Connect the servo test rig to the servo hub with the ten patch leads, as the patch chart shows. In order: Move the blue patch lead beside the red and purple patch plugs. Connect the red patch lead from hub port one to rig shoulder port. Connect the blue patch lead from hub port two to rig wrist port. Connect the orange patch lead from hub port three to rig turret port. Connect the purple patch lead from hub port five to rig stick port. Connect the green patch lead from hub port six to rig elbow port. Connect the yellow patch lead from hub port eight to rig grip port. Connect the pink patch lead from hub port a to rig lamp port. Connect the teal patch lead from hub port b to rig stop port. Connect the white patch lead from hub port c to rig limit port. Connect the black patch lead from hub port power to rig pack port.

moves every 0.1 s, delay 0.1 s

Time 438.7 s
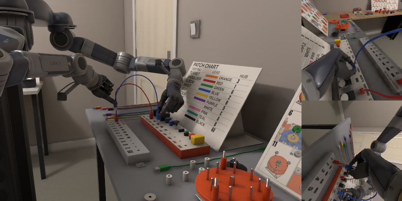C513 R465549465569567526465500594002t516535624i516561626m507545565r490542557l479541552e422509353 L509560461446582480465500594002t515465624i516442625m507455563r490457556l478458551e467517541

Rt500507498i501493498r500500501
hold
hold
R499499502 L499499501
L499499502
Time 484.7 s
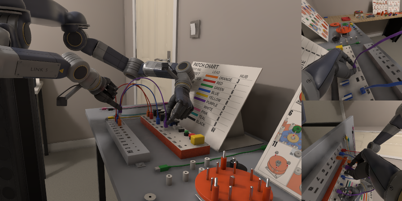C513 R471549447569567526465500594002t516534625i516557626m507545563r490543556l478542551e406504345 L516562445447582477465504594001t516464624i516441625m507455562r490457556l478458551e480524535

hold
Rt501514495i503485494 L498502501t503478492i504522491m500500501l500500501
L497503501t504469486i506530485
L497505501501500497500t504469485i506531484
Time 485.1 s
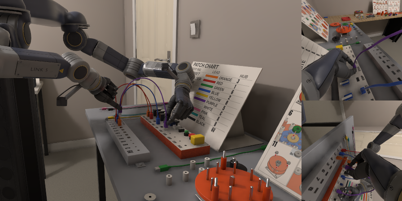C513 R471549447569567526465500594002t516534625i516557626m507545563r490543556l478542551e406504345 L516562445447582477465504594001t516464624i516441625m507455562r490457556l478458551e480525535

L497506501502500494500l501500500
L496507501504500490500e499498509
L496507501505500487500i506532483
L497511501504500491500
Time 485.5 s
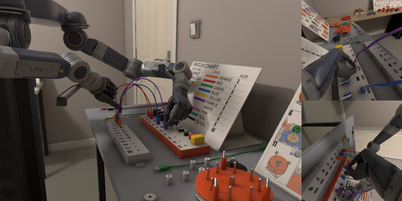C513 R471549447569567526465500594002t516533624i517557626m507545563r490543556l478542551e406504345 L516564445455587479465505594000t517463624i516441625m507455563r489457556l478458551e480524538

L498514502
L498514502
Lt502469485i506531484m500500499
hold
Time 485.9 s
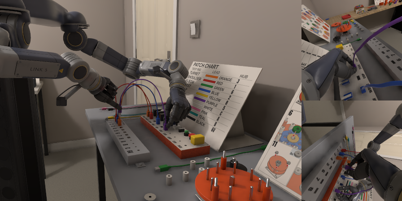C513 R471549447569567526465500594002t516533624i517557626m507545563r490543556l478542551e406504345 L516565445462590481465505594000t518463624i516441625m507455563r489457556l478458551e479525539

hold
R500500500 L498508501t501484494i503517494
R500501499500500499500 L498507500t501500500i500501500m500500501
R501502499 L499504499t500501500i500499500
R501502499 L499500499t499502500i499497500
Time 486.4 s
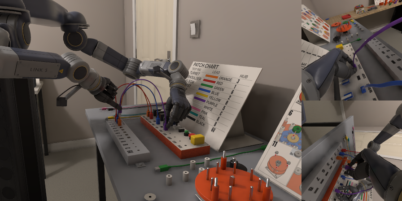C513 R471550447570567526465500594002t516533624i517557626m507545563r490543556l478542551e406504345 L516565445462590481465505594001t518464624i517440625m507455562r489457556l478458551e480524539

R501502498501500499500 L500496499t499503500i499496500
R500502498 L500495499t499505500i500496500m500500502r500501502l500501501
R500502498500500499500 L501494501t498505500i500498500m500502504r500500504l501502505
R501503499500500498500 L503491502t497503500m500503505r500501504l500501503
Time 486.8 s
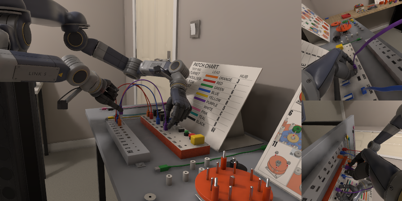C513 R472551446570566527465500594002t516533624i517557626m507545563r490543556l478542551e404506346 L516565444462591482465504594009t518469624i516436625m507455564r490457557l478458551e480524538

R501503499 L507485504500500502500t498501500i499499500m500502505l501502503
R501503498500500499500 L510480505500500504500m499499506r501503504l501502503
R501503498500500499500 L510476506499500507500
R501504499 L508475508498500510500m500499504r500501503l500500502e508484494
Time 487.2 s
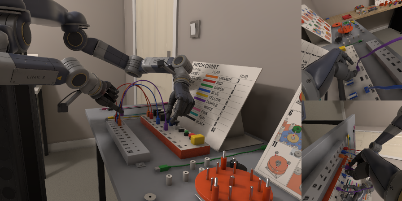C513 R473552445572564527465500594002t516533624i517557626m507545563r490543556l478542551e402508346 L519559445459589482465503594011t515472624i515435625m506458570r490459562l479461556e482521537

R500507499501500499500 L503478515498500510500r500500502
R500510500e498507502 L497483523499500507500l500500501
R500513500 L491488530500500504500r500500502l500500502
R499515501 L488492533
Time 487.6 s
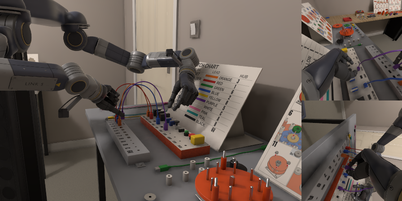C513 R474555444573563528465500594002t516533624i517557626m507545563r490543556l478542551e401510346 L521549451447583480465500594011t515472624i515434625m507457574r490460565l479461558e483516539

R499511501 L490495526
R499507501 L493497517
L496499508
hold
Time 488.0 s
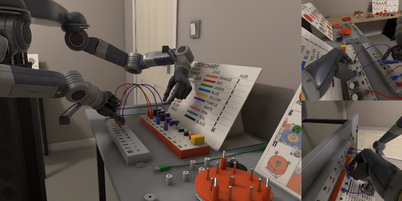C513 R474560444573563528465500594002t516533624i517557626m507545563r490543556l478542551e400513347 L517547463447582480465500594012t515472624i515434625m507457574r490460566l478461560e480518548

hold
hold
hold
R499500500
Rt503515495
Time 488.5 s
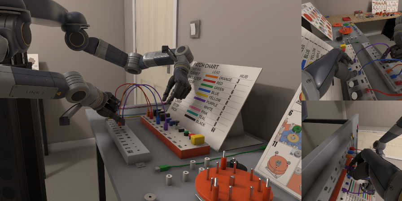C513 R474561444573563528465500594002t516533624i517557626m507545563r490543556l478542551e400513347 L516547463446582480465500594012t515472624i515434625m507457574r490460566l478461560e479519549

hold
hold
hold
hold
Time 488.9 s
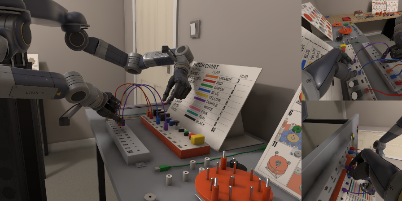C513 R474561444573563528465500594002t517534624i517557626m507545563r490543556l478542551e400514347 L516547463446582480465500594012t515472624i515434625m507457574r490460566l478461560e479518548

R499500501
R499500502
R499501502
R499503501
R499505500
R499505500
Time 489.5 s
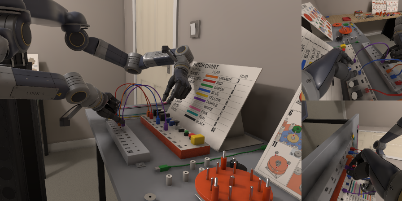C513 R474562445573563528465500594002t517534624i517557626m507545563r490543556l478542551e400514348 L516547463446582480465500594012t515472624i515434625m507457574r490460566l478461560e479518548

hold
hold
hold
R500503499t503522492i503478491m500500501
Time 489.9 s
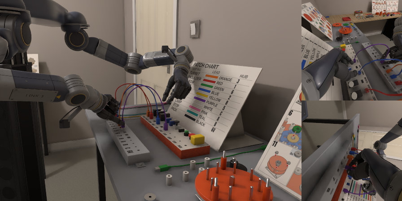C513 R473563444573563528465500594002t516534624i517557626m507545563r490543556l478542551e400515348 L516547463446582480465500594012t515472624i515434625m507457574r490460566l478461560e479518548

R501505498t504528488i505472486
R501507498t504529488
R501508498i505471485m500500499
Rt505528488
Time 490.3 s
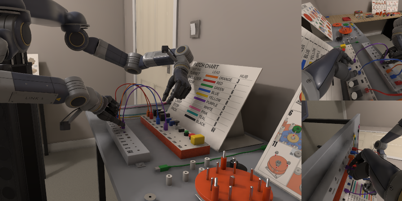C513 R474564444573563528465499594001t515535624i516557626m507545564r490543556l478542551e399516348 L516547463446582480465500594012t515472624i515434625m507457574r490460566l478461560e479518548

hold
hold
R501506498
R500507497
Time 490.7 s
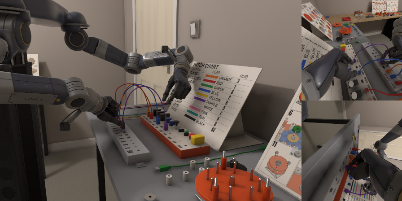C513 R474564444573562528465499594001t515535624i516557626m507545563r490543556l478542551e398517349 L516547463446582480465500594012t515472624i515434625m507457574r490460566l478461560e479518548

R500508497
R501510497
R502512497
R502511497
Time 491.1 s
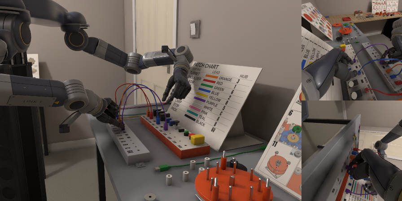C513 R473566444573562528465499594001t514535624i516558626m507545563r490543556l478542551e397518349 L516547463446582480465500594012t515472624i515434625m507457574r490460566l478461560e479518548

R502511496t504528488i506470485
hold
hold
hold
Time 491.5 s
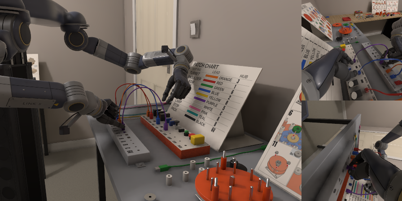C513 R473566444573562528465499594000t511536623i516558626m507545563r490543556l478542551e397519350 L516547463446582480465500594012t515472624i515434625m507457574r490460566l478461560e479518548

R501504499t505520492i504476490e507495498
R499501501t502507498i501491497
R497500502t499499500i499501500
R495499501t499498500i499502500
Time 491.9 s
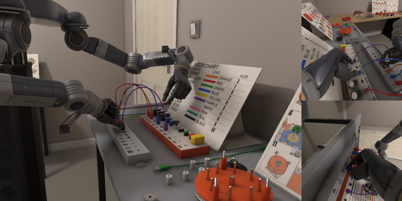C513 R473566444573563528465499594002t512535624i516559626m507545562r490543556l478542551e398517349 L517547463446582480465500594012t515472624i515434625m507457574r490460566l478461560e479518548

R493498501t500498500i500503500
R492497501t500498500i499504500
hold
Rt500499499
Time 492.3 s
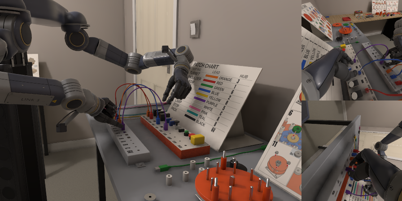C513 R471565444573563528465500594007t511531624i515563626m507545562r490543556l478542551e397516348 L516547463446582480465500594012t515472624i515434625m507457574r490460566l478461560e479518548

Rt502500500m500500502r500499502l500499501
Rt503500500i500500499m500499507r500498506l500499503
R499499501t503500501m500499505r500499504l500499503 L499499501
R497497500499500501500m499497505r500497504l501499506 L498495501500500499500
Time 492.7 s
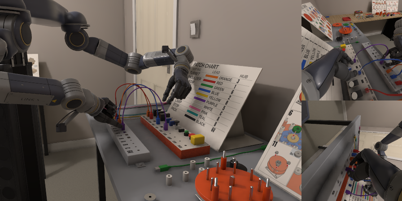C513 R471565444573563528465500594008t513531624i515564626m507544567r490542560l478541553e397516348 L517547463446582480465500594012t515472624i515434625m507457574r490460566l478461560e479518548

R496494500498500503500m499498504r500498504 L498490502500500498500
R494488500497500506500t501499500i500499500l501499504 L497483504501500497500
R491483500497500510500m500500502r500500502 L497476506501500496500e502486509
R488478500496501513500m500501502r500500502 L496470507502500495500
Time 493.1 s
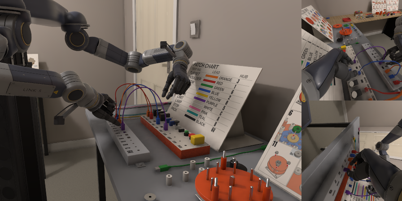C513 R469562443568569525465500594007t515530624i515564625m506542571r490539564l479539559e400511347 L516541464449584481465500594012t515472624i515434625m507457574r490460566l478461560e479517550

R488475501495501515500t500498500i500502500e525464495 L494466507502500495500
R489474501495502517500i500502500r500501501 L491468507502501495500
R491474501495503518500m500501501 L487473508502504495500
R494474500495504518500m500501501 L481479509501506495500
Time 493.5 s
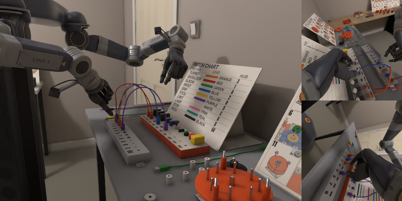C513 R463552443549585518467499594010t515529624i515565625m506543573r490540566l479539559e410496345 L513528467456588484466500594012t515472624i515434625m507457574r490460566l478461560e480509554

R497474499495505518500m500501501 L474484509500508495500
R498474499496506517500e520474506 L469489510501511496500e495497511
R497475500496506517500 L467492510501512497500e495497510
R497475499496506518500 L466493511500512497500e494500510
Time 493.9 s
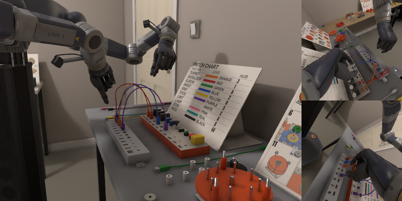C513 R461540442526596509475498597011t515528624i515566625m506544574r490540566l479539559e419484346 L502522472461592491480501598012t515472624i515434625m507457574r490460566l478461560e478507559

R498475499496506518500 L465493510500512496500e494501509
R498475499496505518500e517495507 L465492510501512496500e495500507
R498475498496505517500e517501507 L466492510501512497500e496500506
R498478498496505516500e516502507 L469494509500511497500e496500505
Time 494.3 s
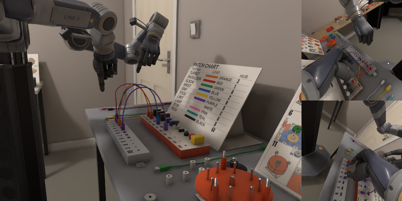C513 R459529441499600502484498599011t515528624i515566625m506544574r490540566l479539559e426477350 L487519477466594499498501600012t515472624i515434625m507457574r490460566l478461560e475507564

R498482499497504514500e514503506 L474495508500509497500
R498487500498503510500e510501505 L481496505500506498500
R499492499498502506500e506499503 L488497503501504499500
L494498502
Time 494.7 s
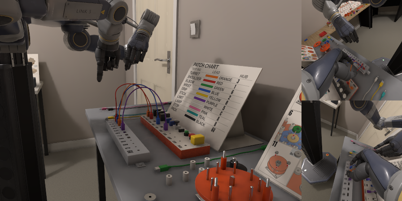C513 R458522441480598499490499599011t515528624i515566625m506544574r490540566l479539559e431477352 L478517480470595503510500600012t515472624i515434625m507457574r490460566l478461560e474507566

R499499500
hold
L499500500
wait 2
R499501500
L498500499
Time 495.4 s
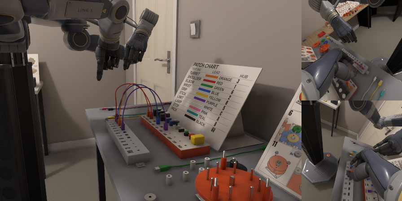C513 R458522441479598498490500600011t515528624i515566625m506544574r490540566l479539559e432477352 L477517480469595504511500599012t515472624i515434625m507457574r490460566l478461560e474506566

hold
L499500500
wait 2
Re502506500
Re504517499
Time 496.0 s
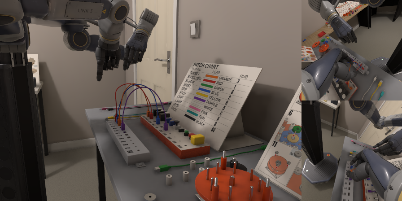C513 R458522440479598498490500600011t515528624i515566625m506544574r490540566l479539559e432477352 L477517480469595504511500599012t515472624i515434625m507457574r490460566l478461560e474507566

Re505523499
hold
Re503508501
hold
